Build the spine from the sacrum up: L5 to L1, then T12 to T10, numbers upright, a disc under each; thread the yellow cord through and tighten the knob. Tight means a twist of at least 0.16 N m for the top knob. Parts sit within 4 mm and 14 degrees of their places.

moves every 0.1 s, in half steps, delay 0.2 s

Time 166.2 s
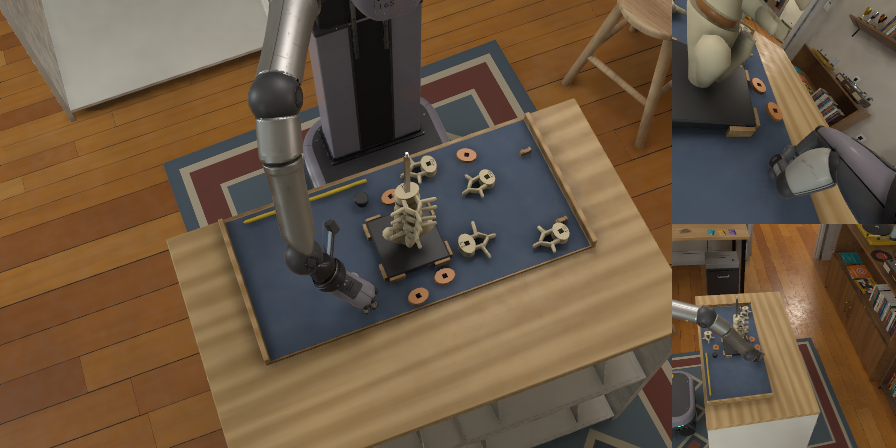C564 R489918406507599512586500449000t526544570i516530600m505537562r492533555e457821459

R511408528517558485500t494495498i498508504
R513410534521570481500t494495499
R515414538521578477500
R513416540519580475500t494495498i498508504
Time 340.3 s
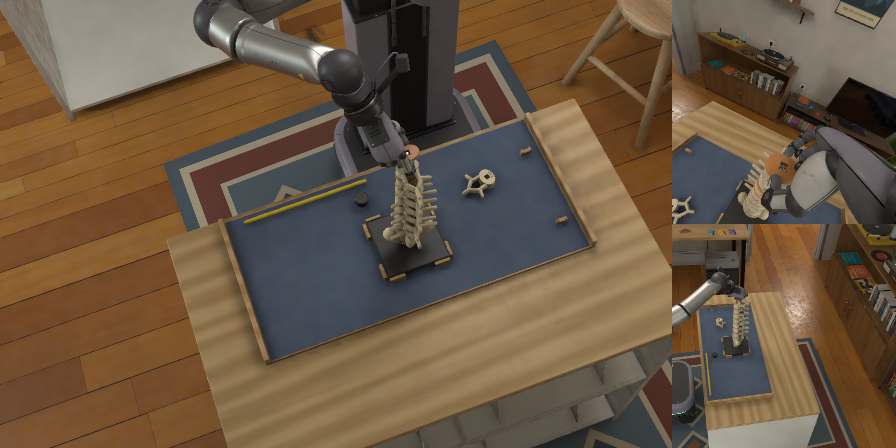C564 R512834436540590520521512403016t514520591i514558592m505538553r492537547e433816496

hold
R502510502
R502520502
R502532502
R502536502
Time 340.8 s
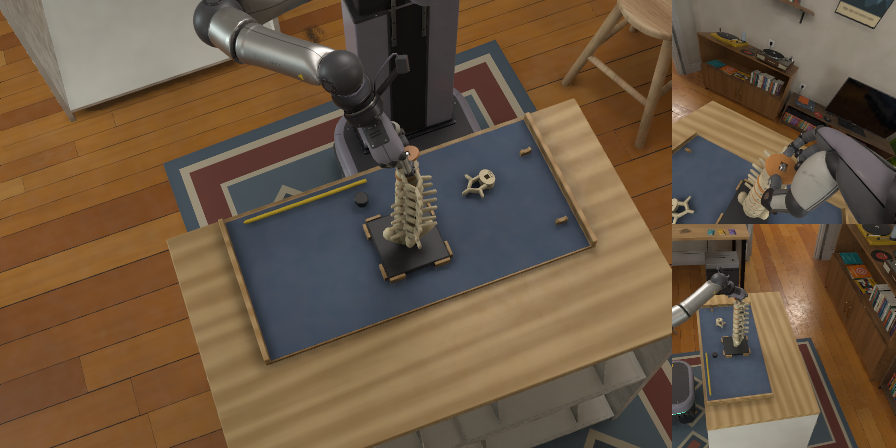C564 R512834436540590519521512403016t514520591i514558592m505538553r492537547e433816496

R502534502
R502528502t502511496i502490497
R502520502t501510496i501492497
R502514504
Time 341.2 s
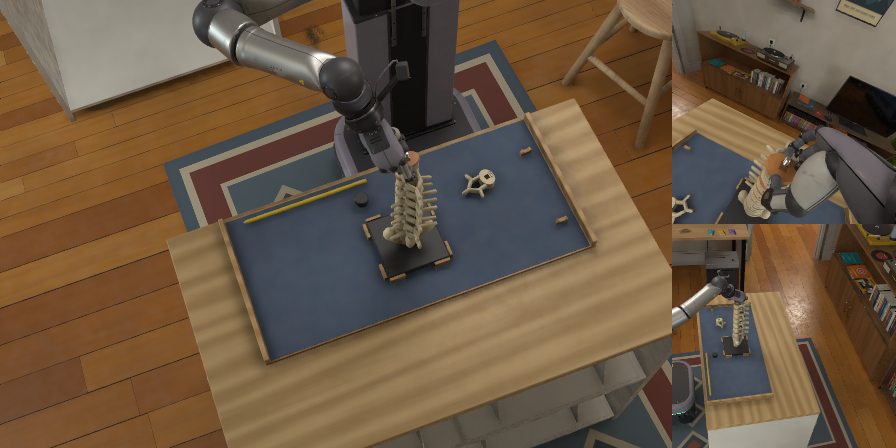C564 R512839436540590520521512403016t514520591i514559592m505538553r492537547e432818497

R502510504
hold
hold
Rt501511496i502489497
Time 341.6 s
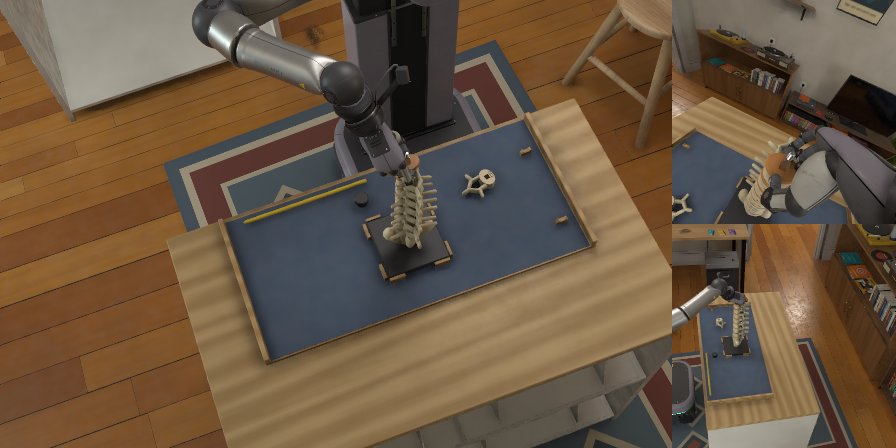C564 R512842436540590519521512403015t514520590i514559592m505538553r492537547e432818498

Rt501514495i502487496
Rt501516493i502485494
Rt501513495i502488496
R502504502t500504499i501496499
Rt500499500i500501500
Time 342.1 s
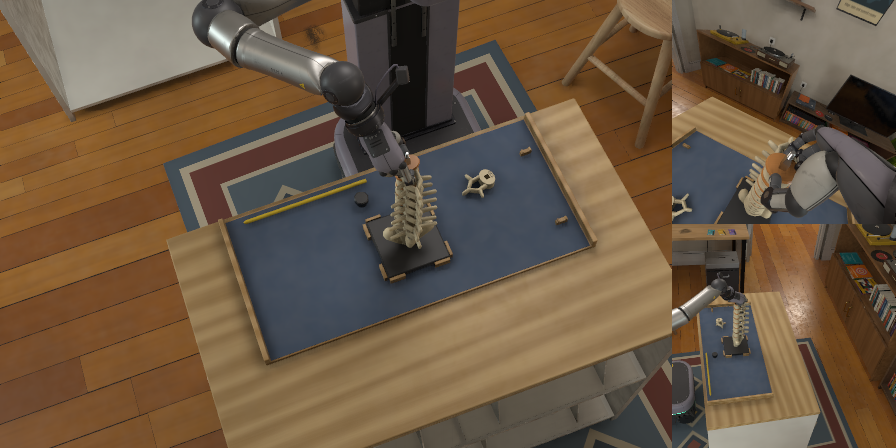C564 R512842437540590519521511403015t514521591i514559591m505538553r492537547e432818498

Rt500497500i500502500
Rt499496500i499503500
Rt499495500i499504500
R502500500t499494500i499506500m500499504r500499504
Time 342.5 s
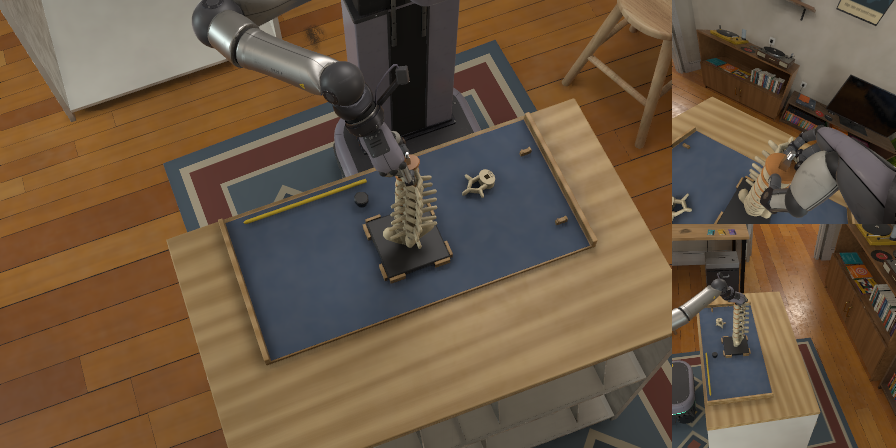C564 R512842437540590519521512403017t515520591i514560592m505538553r492537547e432818498

Ri499504500m500500505
Ri500502500m500500506r500499504
Rm500500505r500499504
R502498502m500499504r500499504
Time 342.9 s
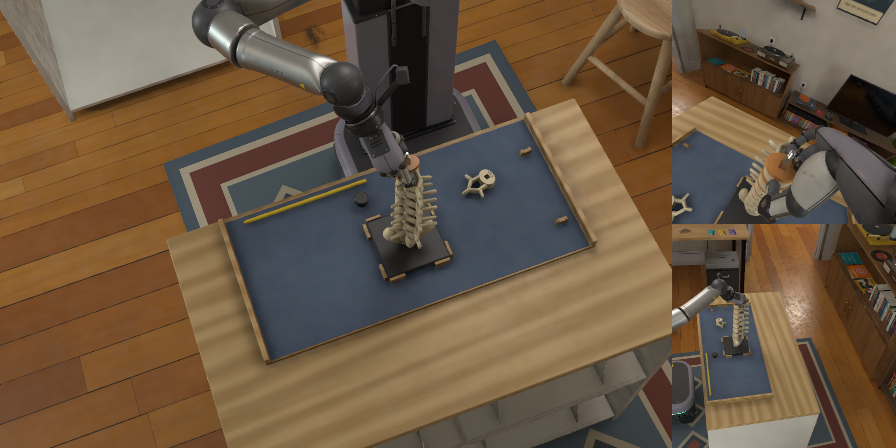C564 R512842437540590520521512403026t514513591i513566592m505537556r492536549e432818498

R498488502500498500500m500499503r500499504
R496474502500492500500
R512458512500478500500m500500501r500499501e508494488
R533448525498462498500
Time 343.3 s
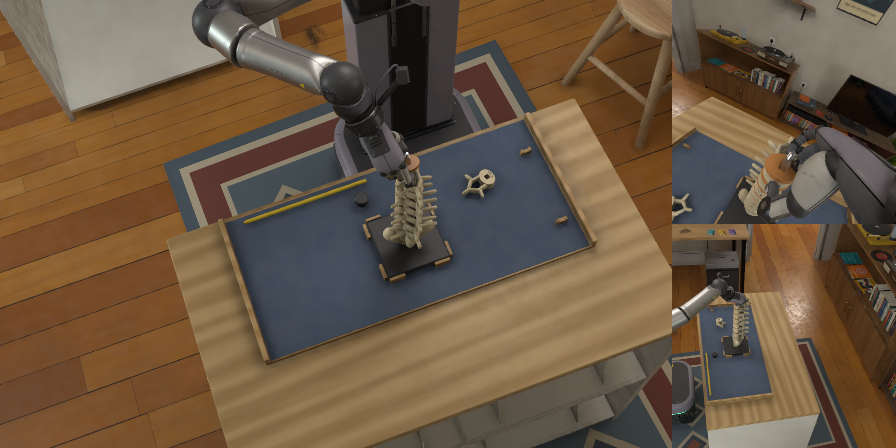C564 R511842436540590520521512403026t513513591i513566592m505536561r492535554e432818498

R565454540500444496500
R586464551500432492500
R604478559502422488500m500500501
R606488559505420482500
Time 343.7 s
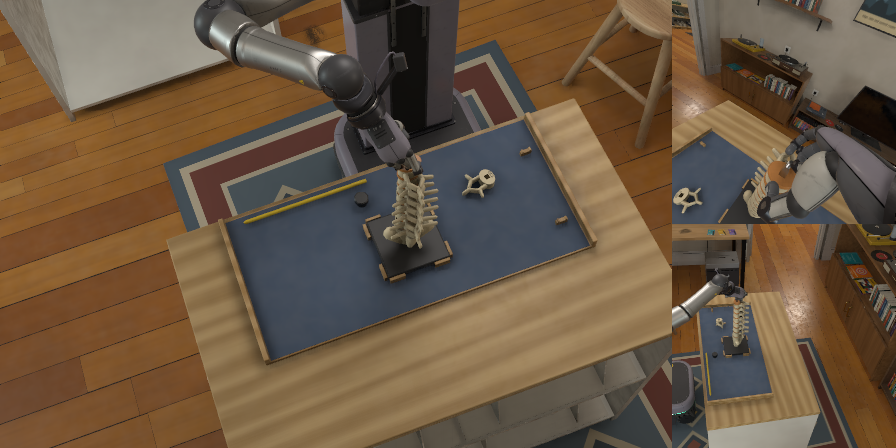C564 R514834439537589526537511408026t513513591i513566592m505536561r492534555e434817495

R600500557505418478500
R592510555505418474500
R586518555503416472500e560518444
R584526555503418470500
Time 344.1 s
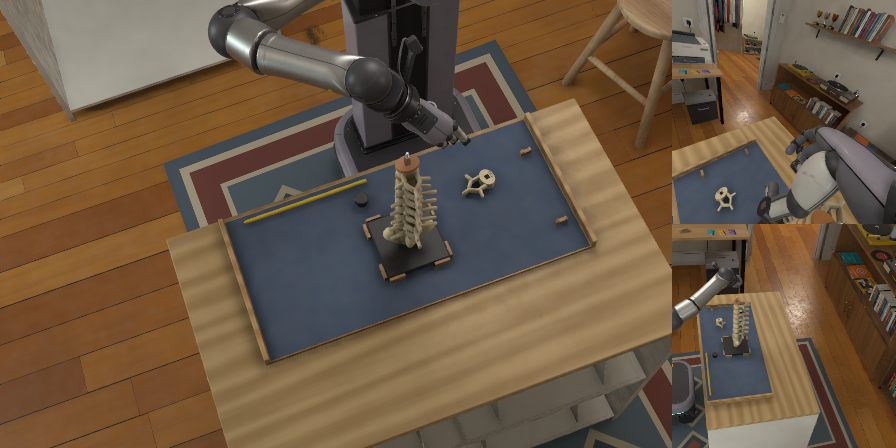C564 R530831449529586542573508433026t513513591i513566592m505536562r492534555e441814487

R578534557501418470500
R574542556499420470500
R564550556495420470500
R556556556493418472500
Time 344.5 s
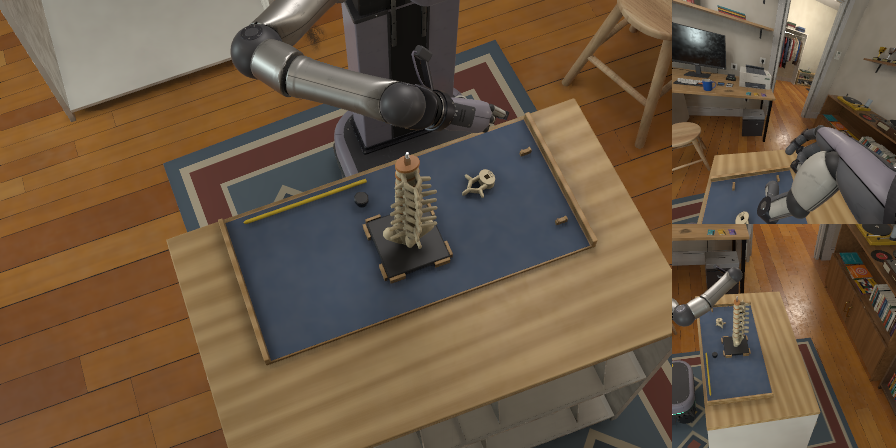C564 R543835458519582554596496472026t513513591i513566592m505536562r492534555e451817478

R550564556489418474500e583544461
R544570555487418478500e587542465
R540576555483418481500
R534580555480418485500
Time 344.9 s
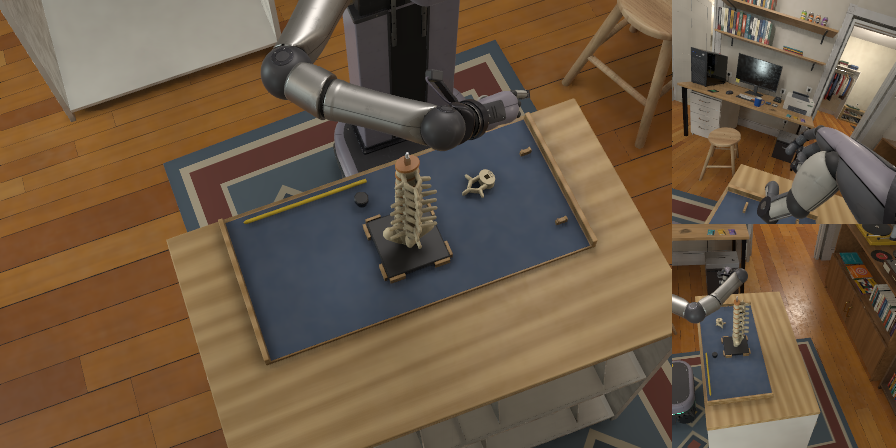C564 R552843467506582557597481517026t513513591i513566592m505536562r492534555e464823471

R530584553478418489500
R526588549476416493500e598526487
R523590543476416497500
R519590535476418501500
